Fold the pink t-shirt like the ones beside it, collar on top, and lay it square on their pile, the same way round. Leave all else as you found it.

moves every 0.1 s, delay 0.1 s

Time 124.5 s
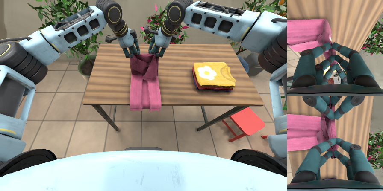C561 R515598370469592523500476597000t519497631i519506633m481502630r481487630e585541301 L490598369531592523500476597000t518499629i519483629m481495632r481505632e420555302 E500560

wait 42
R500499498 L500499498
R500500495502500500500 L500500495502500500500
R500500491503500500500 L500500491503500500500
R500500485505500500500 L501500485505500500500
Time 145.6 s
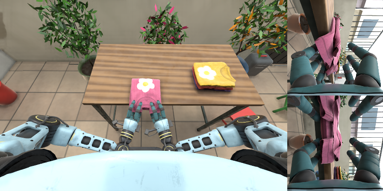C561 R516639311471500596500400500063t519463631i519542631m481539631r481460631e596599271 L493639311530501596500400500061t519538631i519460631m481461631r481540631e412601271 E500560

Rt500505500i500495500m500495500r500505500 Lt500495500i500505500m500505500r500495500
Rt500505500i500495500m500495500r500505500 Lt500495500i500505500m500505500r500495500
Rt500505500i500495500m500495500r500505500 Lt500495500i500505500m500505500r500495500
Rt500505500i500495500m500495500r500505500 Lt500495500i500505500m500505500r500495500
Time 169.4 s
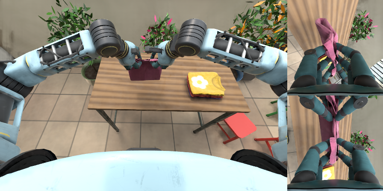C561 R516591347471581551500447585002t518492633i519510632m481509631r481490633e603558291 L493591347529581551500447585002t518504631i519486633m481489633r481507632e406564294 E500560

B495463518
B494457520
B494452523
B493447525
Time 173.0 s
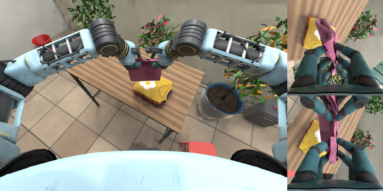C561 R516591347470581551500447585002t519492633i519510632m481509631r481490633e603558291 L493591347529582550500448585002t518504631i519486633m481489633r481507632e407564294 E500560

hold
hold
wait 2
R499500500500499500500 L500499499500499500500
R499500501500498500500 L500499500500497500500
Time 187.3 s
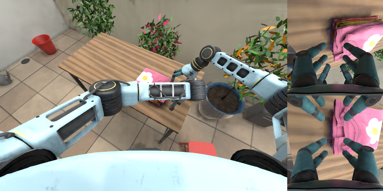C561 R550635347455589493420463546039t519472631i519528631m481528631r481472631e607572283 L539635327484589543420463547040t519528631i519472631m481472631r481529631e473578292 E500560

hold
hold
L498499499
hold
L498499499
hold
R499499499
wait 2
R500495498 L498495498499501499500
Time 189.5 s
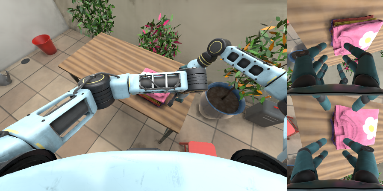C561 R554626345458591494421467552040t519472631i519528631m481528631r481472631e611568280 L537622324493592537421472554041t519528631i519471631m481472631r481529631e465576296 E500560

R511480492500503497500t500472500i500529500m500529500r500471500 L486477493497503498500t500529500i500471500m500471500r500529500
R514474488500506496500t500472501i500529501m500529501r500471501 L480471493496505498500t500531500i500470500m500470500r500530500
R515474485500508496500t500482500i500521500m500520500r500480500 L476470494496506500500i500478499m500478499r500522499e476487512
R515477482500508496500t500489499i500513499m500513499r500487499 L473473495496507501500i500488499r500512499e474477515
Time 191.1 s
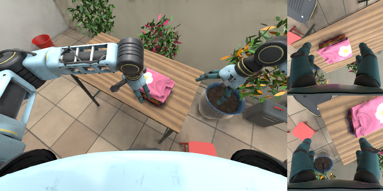C561 R577605317476597509441479578112t519434631i519566631m481566631r481434631e628551248 L491603319499597524442480579112t519566631i519434631m481434631r481566631e418559301 E500560

R515497469499508496500 L450501502497506502500
R514497473499507496500 L456502501497505501500
R512498477499506497500 L462502500498504501500
R509498482499504498500 L470501500498503501500
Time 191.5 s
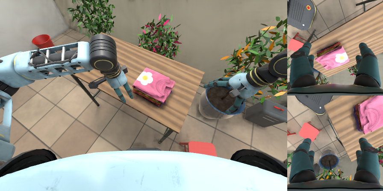C561 R582604308481598510447481583112t519434631i519566631m481566631r481434631e629545235 L476603320500598521447482583112t519566631i519434631m481434631r481566631e402558292 E500560

R506498485500503499500 L478501501499503501500
R503499491500502499500 L487500500499502501500
R502499495
hold
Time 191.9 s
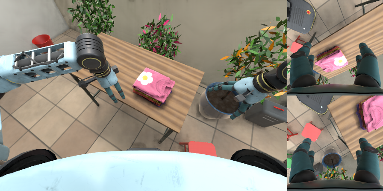C561 R585603303484598511451482585112t519434631i519566631m481566631r481434631e629542229 L467604321500598519450483585112t519566631i519434631m481434631r481566631e395558287 E500560

hold
hold
hold
hold
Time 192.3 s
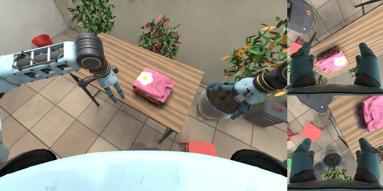C561 R585603302484598511451483585112t519434631i519566631m481566631r481434631e628542228 L467604321500598519450483585112t519566631i519434631m481434631r481566631e395558287 E500560

hold
hold
hold
hold
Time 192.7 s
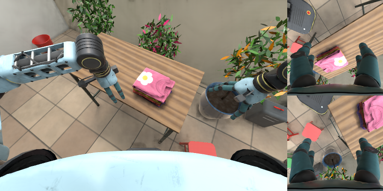C561 R585603302484598511451483585112t519434631i519566631m481566631r481434631e628542228 L467604321499598519450483585112t519566631i519434631m481434631r481566631e395558287 E500560

hold
hold
hold
hold
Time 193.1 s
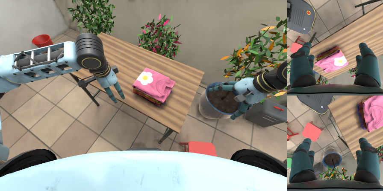C561 R585603302484598511451483585112t519434631i519566631m481566631r481434631e628542228 L467604321499598519450483585112t519566631i519434631m481434631r481566631e395558287 E500560

done
